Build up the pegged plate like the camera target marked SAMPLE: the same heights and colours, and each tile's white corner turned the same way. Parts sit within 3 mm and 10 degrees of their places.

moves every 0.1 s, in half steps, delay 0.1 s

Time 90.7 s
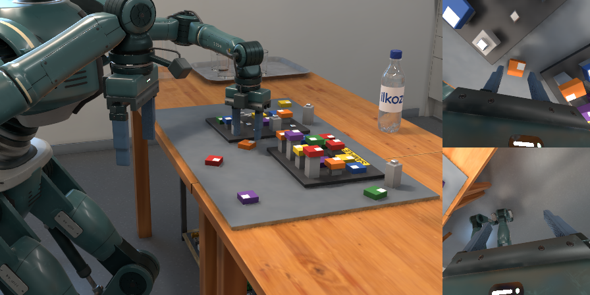C521 R466589478500600500479500402110e410566440 L517635624500600500584500446052e473574685

L500526500
L500518500
L502512501500500500475
hold
hold
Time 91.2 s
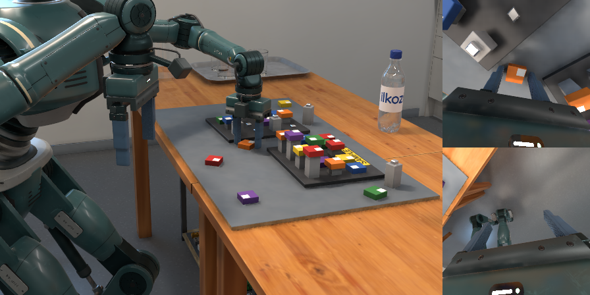C521 R466589478500600500479500402110e410566440 L517641624500600500584500446047e473576684

hold
hold
hold
L500498500
L500488500
L500474500
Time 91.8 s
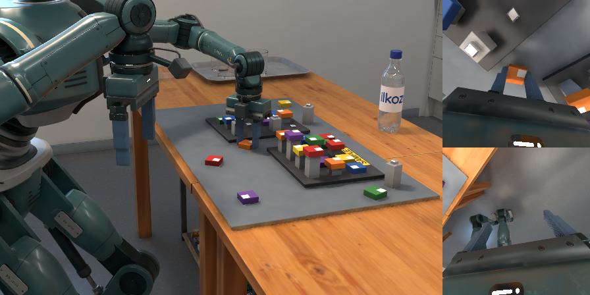C521 R466589478500600500479500402110e410566440 L517641624500600500584500446035e473576684

L499452502
L496434505500504500500
L491428520500522500500
L487436538500542500500
L483458552500554500500
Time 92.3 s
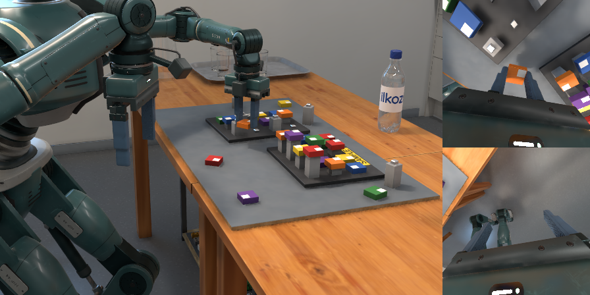C521 R466589478500600500479500402110e410566440 L516626627500600500577499437035e472572687

L478480558502558501500
L481498553502554501500
L486510542500548500500
L492516527500532500500
L495516515500518500500
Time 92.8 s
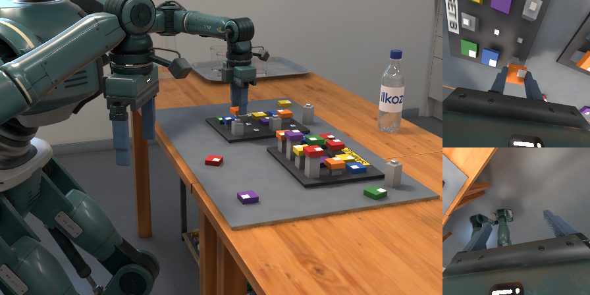C521 R466589478500600500479500402110e410566440 L512623640500600500539500408035e461569695

L498510505500508500500
hold
hold
L500502500
L500506500
L500516500500502500500
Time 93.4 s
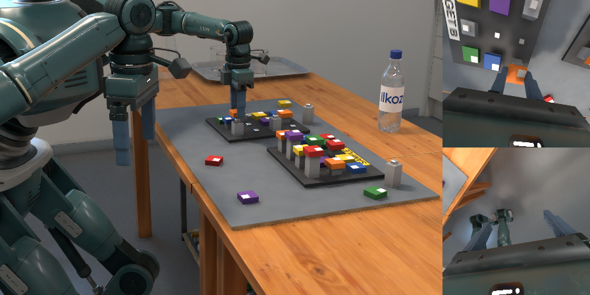C521 R466589478500600500479500402110e410566440 L511625642500600500534500406035e459569696

L501522498
L501520498500500500500
L500512500
L500506500
hold
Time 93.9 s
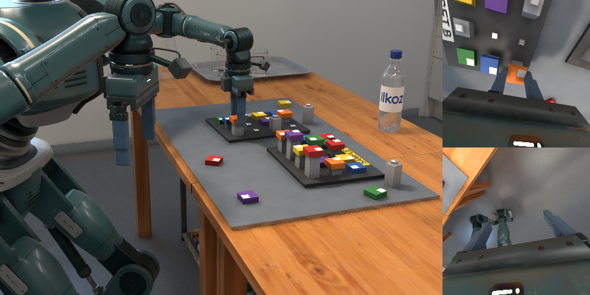C521 R466589478500600500479500402110e410566440 L511629641500600500533500406035e459570696

hold
L500502500500500500514
L500502500500500500508
hold
hold
L500492500
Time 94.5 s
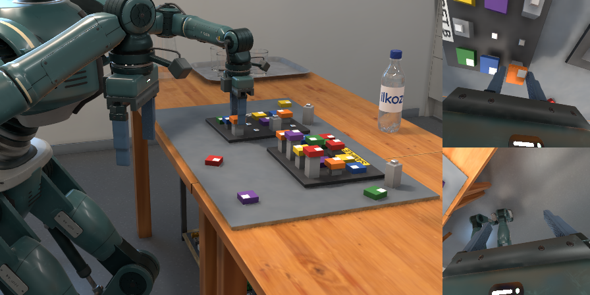C521 R466589478500600500479500402110e410566440 L511630641500600500533500406043e459571696

L500480500
L502458505e499484502
L506434511501500498500
L518432534502502495509
L536450571504504491500
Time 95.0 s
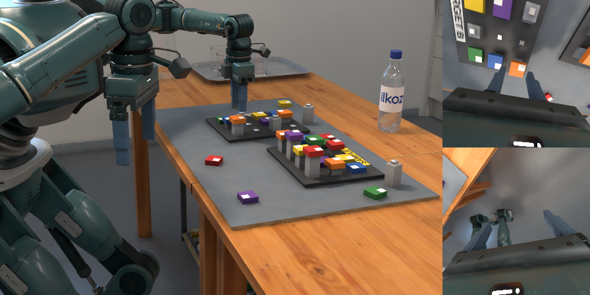C521 R466589478500600500479500402110e410566440 L512619643502600500533500406043e459568696

L551474597504504486500
L556490606504506486500
L557500609504506486500
L559504609504504486500
L557510609507504485500
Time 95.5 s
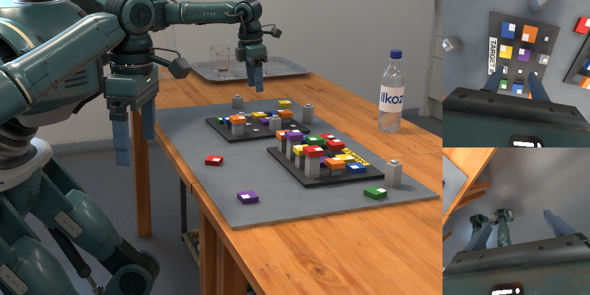C521 R466589478500600500479500402110e410566440 L526614670513599503529499404052e452566700

L558514607507506485500
L556520606505506485500
L557526604505504485500
L555534603505504485500
L554542601504506486500
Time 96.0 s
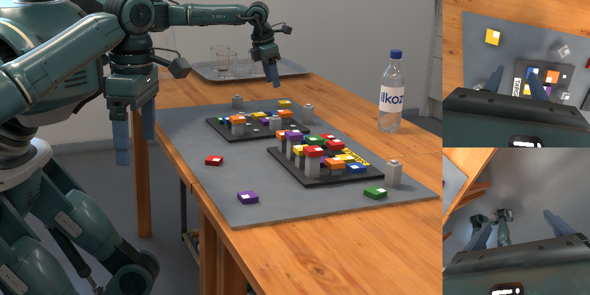C521 R466589478500600500479500402110e410566440 L541619699526596506524500403052e451567700

L549550592504504486500e531506485
L542556573504504486500e528512482
L528550550503504488500
L514544524
L506526507502500496500
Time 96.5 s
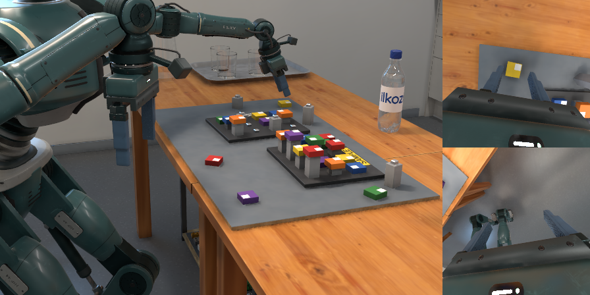C521 R466589478500600500479500402110e410566440 L551632719536593507520500402052e459571696

L502512501
hold
hold
hold
L500508500
L499516502500498500500
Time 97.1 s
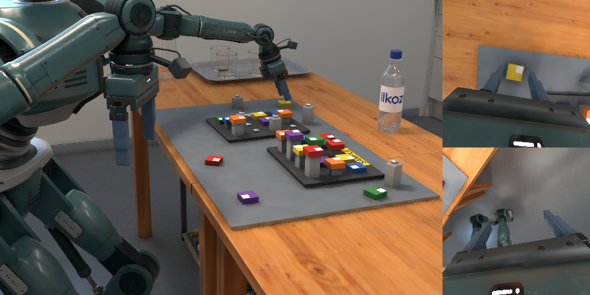C521 R466589478500600500479500402110e410566440 L552635719537593508520500402052e460572695

L499522502
L498524499
L499518497
L500510500500500500475
L500506500
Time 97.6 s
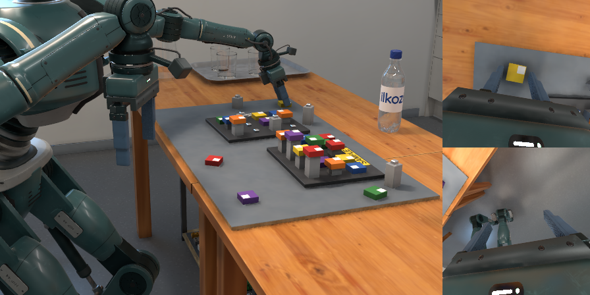C521 R466589478500600500479500402110e410566440 L551640719537593508521500402052e460573695

hold
hold
hold
hold
L500498500
L500486500
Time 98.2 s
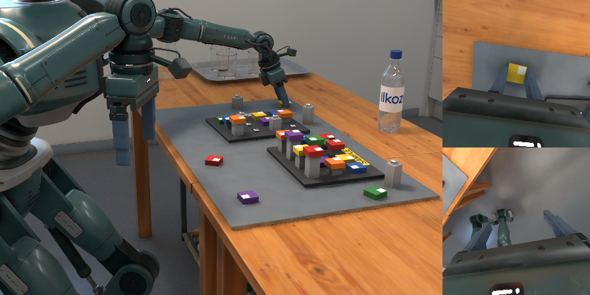C521 R466589478500600500479500402110e410566440 L551640719537593508521500402035e460574695

L500470496500502500500
L496448479500516500500
L494432454500532500500
L486432424500546500490
L479442399500560500500
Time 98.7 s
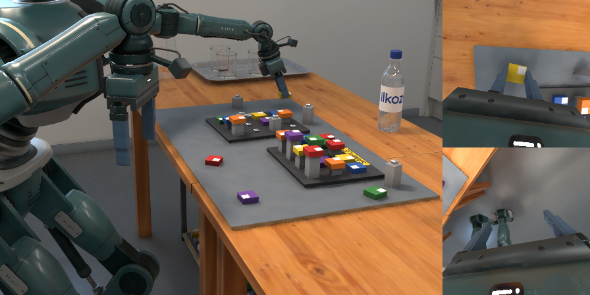C521 R466589478500600500479500402110e410566440 L551630714538593504509500400035e457570697

L477456385499566502500
L475468379497568501500
L475478375497568501500
L475486375499570502500
L476496373499572502500
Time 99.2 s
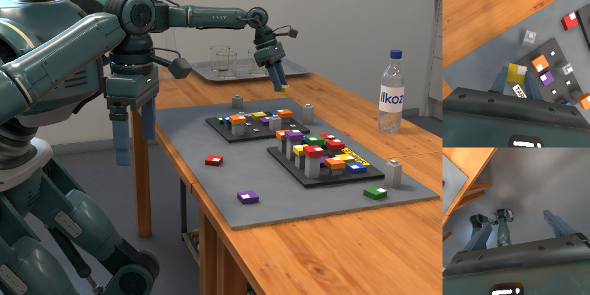C521 R466589478500600500479500402110e410566440 L544618684533593482452501412035e451568700

L475504375497570501500e526498490
L477514389497566501500e531502483
L482520413500558500500
L487528446500540500500
L494522475498522499500
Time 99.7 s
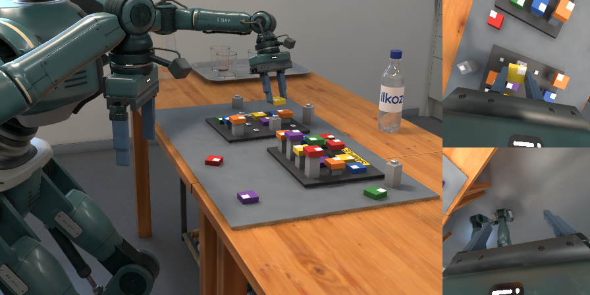C521 R466589478500600500479500402110e410566440 L538620654516593466409500458035e458569696

L497514492
hold
L500500500
hold
hold
hold
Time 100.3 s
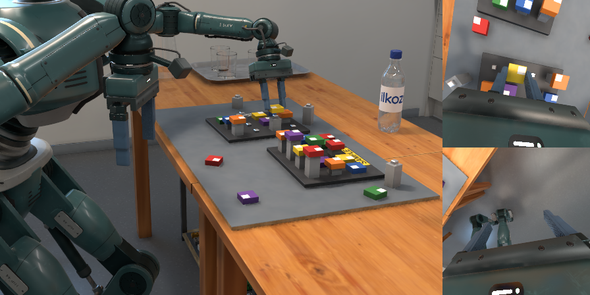C521 R466589478500600500479500402110e410566440 L537623650513592464406500467035e460570695

L501504503
L501510503500498500500
L501518503
L499522502
L500520500
L500514500
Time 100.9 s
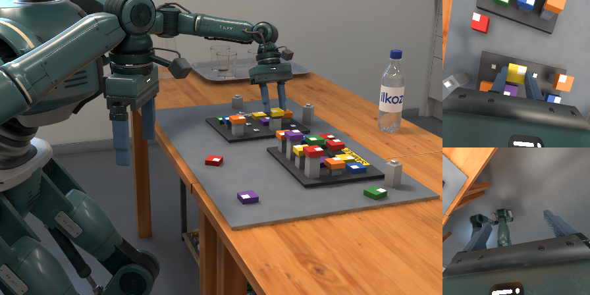C521 R466589478500600500479500402110e410566440 L537627651513592464406500466035e460571695

hold
hold
hold
L500502500502500501514
L500502500502500501508
hold
